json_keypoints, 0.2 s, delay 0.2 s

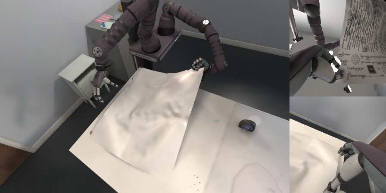R 120 -728 1084, 26 -2 -97, -9 -100 0, 114, tips 15 -25 137, 21 110 140, 3 109 141, -12 111 136, -28 110 119. L 525 -325 1089, 19 -83 52, 93 -2 -38, 0, tips 17 -35 140, 16 -44 142, 7 -38 65, -9 -36 58, -23 -35 52. Camera 664 -994 1754, -40 42 -81, 83 54 -13
{"right": {"points": [89.5, -725.0, 1199.6, 126.1, -660.8, 1083.7, 114.6, -794.5, 1083.6], "thumb": [14.9, -25.0, 136.9], "index": [20.6, 109.7, 140.3], "middle": [3.5, 109.1, 140.6], "ring": [-12.1, 110.6, 135.5], "little": [-28.0, 109.6, 118.9]}, "left": {"points": [501.9, -225.1, 1027.3, 534.4, -325.4, 1085.5, 515.9, -325.0, 1093.1], "thumb": [17.3, -34.9, 140.1], "index": [15.7, -44.4, 142.2], "middle": [6.9, -37.8, 65.3], "ring": [-9.0, -36.2, 57.7], "little": [-23.3, -35.2, 51.8]}}

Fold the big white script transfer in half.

{"right": {"points": [89.7, -725.0, 1199.5, 126.3, -660.8, 1083.7, 114.8, -794.5, 1083.6], "thumb": [14.9, -24.9, 136.9], "index": [20.5, 109.9, 140.3], "middle": [3.4, 109.2, 140.6], "ring": [-12.1, 110.5, 135.6], "little": [-28.1, 111.6, 118.4]}, "left": {"points": [499.6, -214.3, 1012.6, 536.9, -314.9, 1067.4, 519.1, -314.5, 1076.5], "thumb": [15.3, -44.4, 137.4], "index": [17.4, -33.1, 137.0], "middle": [6.8, -37.9, 65.3], "ring": [-9.0, -36.3, 57.7], "little": [-23.3, -35.0, 52.5]}}
